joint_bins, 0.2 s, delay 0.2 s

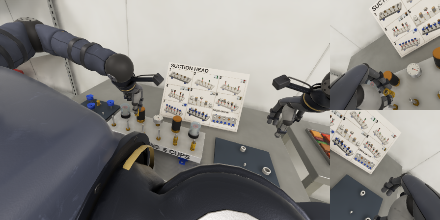R joints 124 89 -115 112 78 -65 26, 490 -443 206, 0 0 -100, 100 -2 0, 52, tips 15 13 124, 24 80 126, 6 80 126, -10 40 66, -21 39 60. L joints 99 23 -97 122 61 -96 111, 458 39 159, 0 0 -100, -98 -22 0, 8, tips 16 -36 124, 24 -59 126, 6 -58 126, -10 -43 56, -22 -42 51. Torso joints 705. Base. Camera 20 -189 489, 81 21 -55, 30 -95 8

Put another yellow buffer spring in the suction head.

127 128 127 129 127 129 129 138 128 128 128 128 128 128 128 128 128 128 128 128 128 128 128 128 100 126 108 134 124 146 0 128 128 128 128 128 128 128 128 128 128 128 128 128 128 128 130 128 128 128
